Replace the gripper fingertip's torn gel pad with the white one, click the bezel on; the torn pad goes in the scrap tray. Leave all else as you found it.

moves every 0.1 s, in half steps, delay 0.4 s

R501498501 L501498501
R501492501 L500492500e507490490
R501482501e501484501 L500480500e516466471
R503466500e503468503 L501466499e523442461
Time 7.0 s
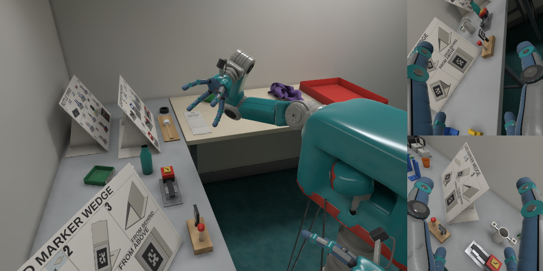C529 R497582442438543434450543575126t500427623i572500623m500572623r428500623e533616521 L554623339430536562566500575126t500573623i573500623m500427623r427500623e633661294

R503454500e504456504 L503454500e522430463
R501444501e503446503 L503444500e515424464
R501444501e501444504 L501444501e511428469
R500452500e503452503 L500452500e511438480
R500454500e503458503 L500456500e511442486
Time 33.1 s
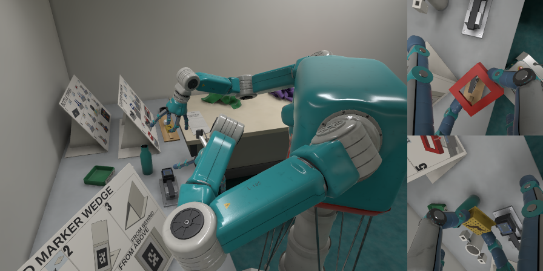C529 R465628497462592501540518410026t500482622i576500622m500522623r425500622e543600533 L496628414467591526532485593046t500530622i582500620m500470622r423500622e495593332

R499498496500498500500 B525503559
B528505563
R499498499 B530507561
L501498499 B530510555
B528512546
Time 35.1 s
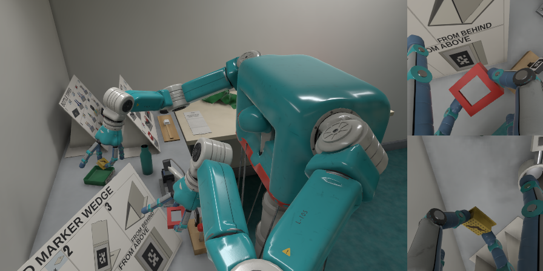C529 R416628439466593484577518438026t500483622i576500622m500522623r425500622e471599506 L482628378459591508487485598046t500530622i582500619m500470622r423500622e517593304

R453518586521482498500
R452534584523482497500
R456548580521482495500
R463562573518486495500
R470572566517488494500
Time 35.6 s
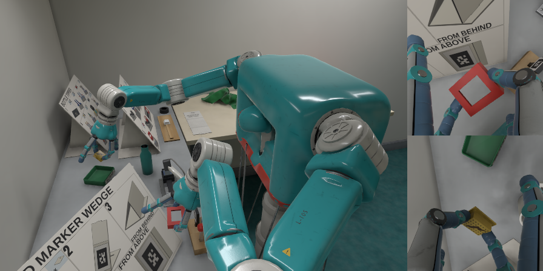C529 R407630455467594493584526452026t500483622i576500622m500522623r425500622e470595512 L482628378459591508487485598046t500530622i583500619m500470622r423500622e518593304

R477568553514490494500
R482556541511494497500
R489538531507496498500
R495522520504498499500
R497508509
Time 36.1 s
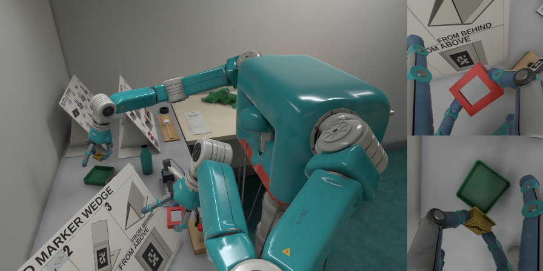C529 R397648473473596505591528468026t500483622i576500622m500522623r425500622e471595513 L482628378459591508487485598046t500530622i583500619m500470622r423500622e518593304

hold
R501496501
hold
hold
Rm500483493
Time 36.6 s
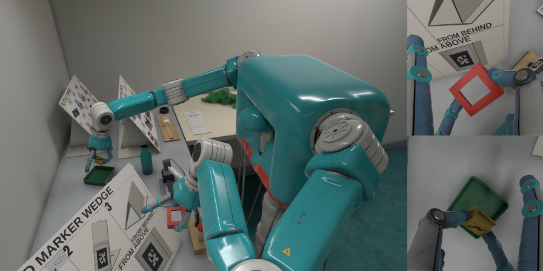C529 R395654478474596508592528471026t500483622i576500622m500522623r425500622e471596511 L482628378459591508487485598046t500530622i583500619m500470622r423500622e518593304

R499500499
R494508497
R489522495500498500500
R481536493
R481544493
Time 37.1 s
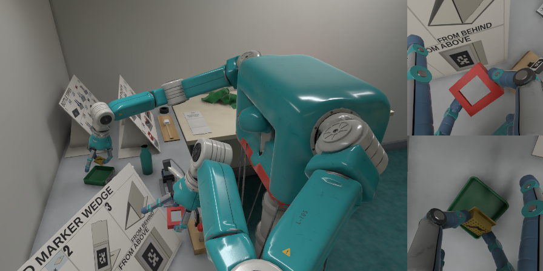C529 R395654478474596508592528471026t500483622i576500622m500522623r425500622e471596511 L482628378459591508487485598046t500530622i583500619m500470622r423500622e518593304

R487544496
R494538497501500501500
R499526499
R501516501
R501506501
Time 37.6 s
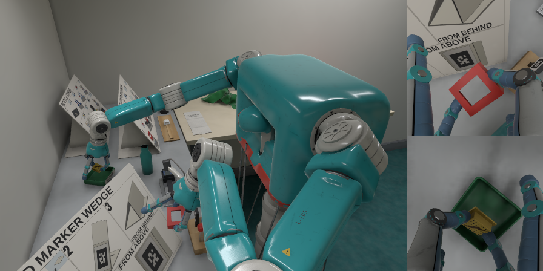C529 R391665476474596508592527472026t500483622i576500622m500522623r425500622e470597500 L482628378459591508487485598046t500530622i583500619m500470622r423500622e518593304

Lt500466480m500547465r499500499
hold
hold
R501494501t500506497m500491497 Lr502500500
Rt500499500m500499500
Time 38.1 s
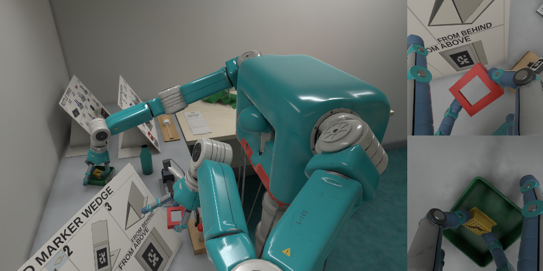C529 R390669476474596508592528472026t500483622i576500622m500522623r425500622e470598496 L482628378459591508487485598046t500530622i583500619m500470622r423500622e518593304

Rt500498500m500501500
R503496500t500497500m500502500
Rt500497500m500504500
hold
R503488500t500497500i505500498m500502499r495500498
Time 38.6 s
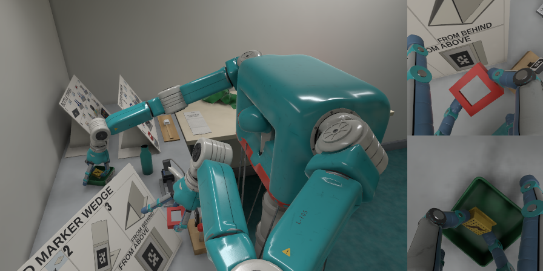C529 R390669476473596508592528472029t500481622i576500622m500524624r425500622e470598496 L482628378459591508487485598046t500530622i583500619m500470622r425500622e518593304

R503478500t500496501i511500493r487500493
R507462501i512500493r486500492
R513446504500498500500t500497501i510500493r487500491
R530436507499496501500i511500492r490500492
R548434510r493500494e517504589
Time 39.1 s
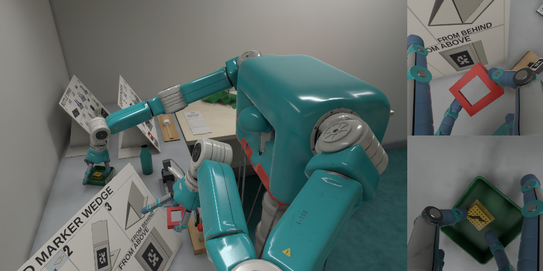C529 R390667476473596508592528472037t500477622i580500620m500527623r420500620e470598498 L482628378459591508487485598046t500530622i583500619m500470622r425500622e518593304

R563428516497496500500i506500495r495500496e523504592
R567422517496494501500i503500497
R570420517497494503500
R572420517499494501500
R571418516499494501500
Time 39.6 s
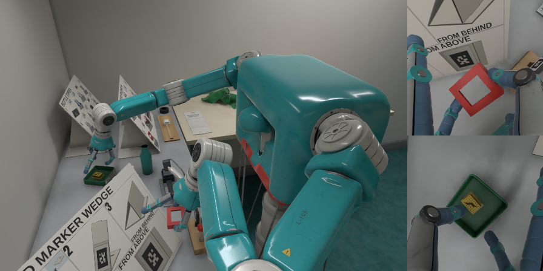C529 R400651479472596507592529474040t500474623i594500610m500527623r405500609e473597518 L482628378459591508487485598046t500530622i583500619m500470622r425500622e518593304

R570420517497494500500
R567424531497492500500
R563428547500492500500
R552442567501490499500
R540460586504490496500
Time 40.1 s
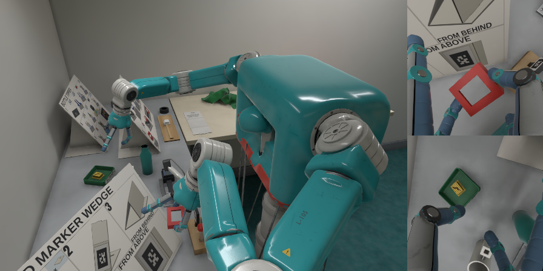C529 R418630483469595504593531479040t500474623i596500609m500527623r404500608e479592537 L482628378459591508487485598046t500530622i583500619m500470622r425500622e518593304

R523476597506490494500
R512488603507490496500
R508496607507488496500
R508498607508488494500
R506496606508490494500
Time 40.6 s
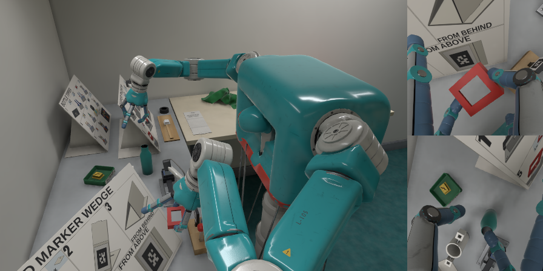C529 R430617505471596504595530489040t500474623i596500608m500527623r404500608e491583555 L482628378459591508487485598046t500530622i583500619m500470622r425500622e518593304

R506496606508490494500
R508500607507490496500
R509504606506488494500e543476522
R512512603507488493500
R513520602506490491500
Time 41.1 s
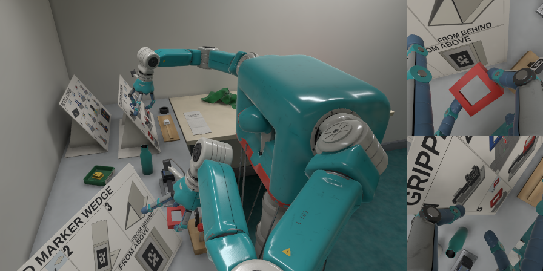C529 R432617531474596507597526500040t500474623i596500608m500527623r404500608e506574566 L482628378459591508487485598046t500530622i583500619m500470622r425500622e518593304

R515528600503490491500
R517536597501488490500
R520546594501488490500
R521556587500490489500
R523564580498492487500
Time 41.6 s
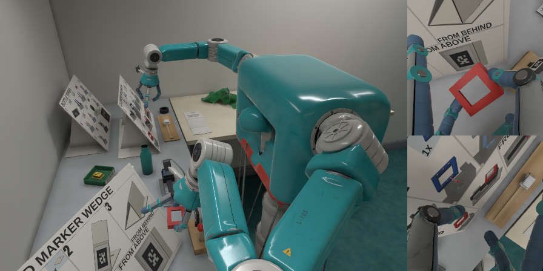C529 R435623561481598509598518512040t500474623i596500608m500527623r404500608e516568571 L482628378459591508487485598046t500530622i583500619m500470622r425500622e518593304

R524570573497492486500
R525574566496490487500
R527578559494492489500
R524570550494494489500
R521560539496494490500
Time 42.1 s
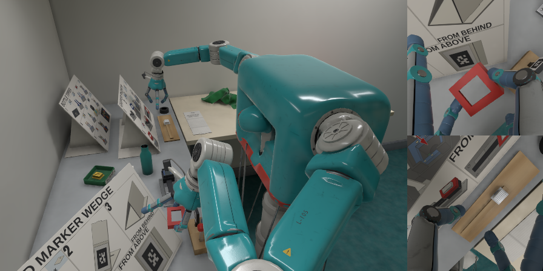C529 R440638581490599506598509520040t500474623i596500608m500527623r404500608e517574571 L482628378459591508487485598046t500530622i583500619m500470622r425500622e518593304

R513542527498496493500
R510526518499498496500
R506510508
hold
hold
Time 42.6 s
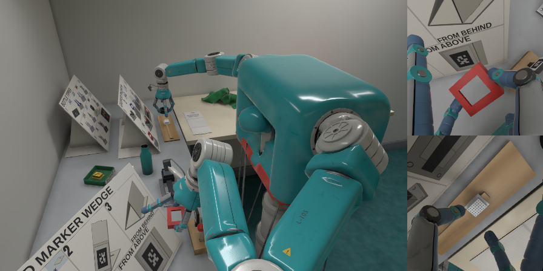C529 R446657594500600500597500525040t500474623i596500608m500527623r404500608e512585568 L482628378459591508487485598046t500530622i583500619m500470622r425500622e518593304

hold
R501504499t500501500m500499500
R501512496t500505498i499500501m500494498r502500501
R501524493501498499500t500501500i501500500m500498500r499500500
R503534491t500504499i499500501m500495499r500500501
R503536491t500499501i501500500m500501501r499500499
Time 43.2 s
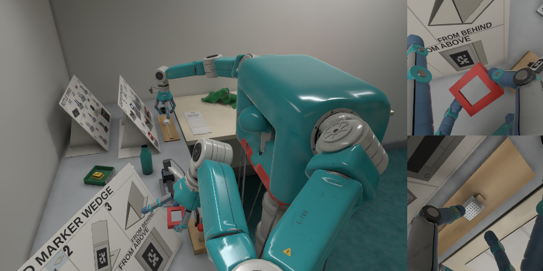C529 R446658595500600500597500526040t500474623i596500608m500527623r404500608e511586567 L482628378459591508487485598046t500530622i583500619m500470622r425500622e518593304

R503532494t500503499i499500501m500495499r501500501
R501524499t500498501i501500500m500502501r500500499
R501516499r498500498
R500506500i501500499r498500498
R500500500
